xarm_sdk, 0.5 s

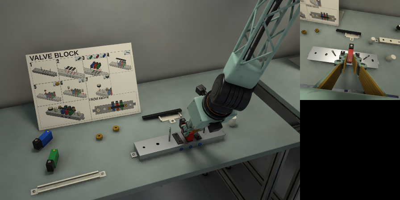R 489 -412 82, 0 -55 -84, -100 0 -1, 21. Camera 928 338 823, -28 -76 -58, -94 34 1
arm.set_servo_cartesian([489.0, -411.7, 82.3, -179.6, -33.3, -90.5])
arm.set_gripper_position(102)

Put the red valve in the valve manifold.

arm.set_servo_cartesian([488.8, -411.5, 81.9, -179.7, -33.5, -90.4])
arm.set_gripper_position(174)
